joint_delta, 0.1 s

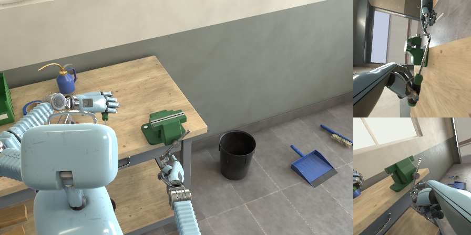R joints 52 -1 -70 71 49 -18 67, 365 385 -8, -60 65 -46, 76 64 -9, 0, tips 34 119 86, 28 165 127, 6 63 69, -10 58 63, -22 57 56. L joints -51 50 58 101 101 -40 -84, 242 676 113, 19 65 -73, -96 28 0, 25, tips 16 -70 128, 26 -111 128, 7 -111 128, -11 -105 122, -28 -108 106. Torso joints 421. Camera 43 -554 1116, 30 69 -66, 92 -40 -1

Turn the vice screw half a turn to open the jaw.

R473500535564445441520500t500500499i502496503m500500500r500500501l501500500 L499500499501499501502485t503482494i498514497m500509498r500499500l500500500
